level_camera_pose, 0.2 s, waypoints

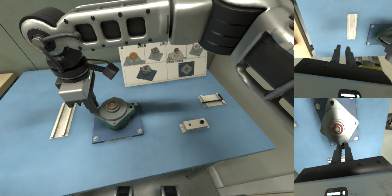R -160 285 216, 0 100 0, 18 0 -98, 11. L -364 166 197, 0 100 0, 100 0 -7, 17. Base. Camera 391, 0 75 66, 100 0 0
R460571304500600500518500402011 L409541299500600500600500493017 B500500500

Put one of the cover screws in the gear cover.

R460572304500600500518500402000
